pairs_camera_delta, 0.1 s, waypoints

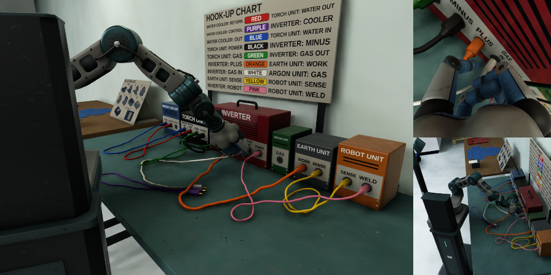R 121 55 992, 53 58 62, 64 20 -74, 26, tips 0 -22 158, -12 0 129, 0 23 157, 24 0 97. Base. Camera 391, -2 -96 -28

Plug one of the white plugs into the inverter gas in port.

position x=+0 y=+0 z=+0 grip=-14 thumb thumb_x=+0 thumb_y=+7 thumb_z=+1 index index_x=-1 index_y=+0 index_z=-2 middle middle_x=+0 middle_y=-8 middle_z=-1 ring ring_x=+0 ring_y=+0 ring_z=+1 | base forward=+0 left=+0 turn_left=+0.1
